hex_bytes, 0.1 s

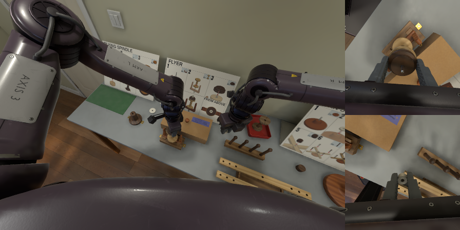R 235 537 260, 0 100 0, 98 0 20, 17. L -1 596 296, 0 100 0, -27 0 96, 52. Base. Head 3 57. Camera 751, 0 84 54, 100 0 0

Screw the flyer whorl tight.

800800800800800800FFF800800800801805AD79E2800800800800800
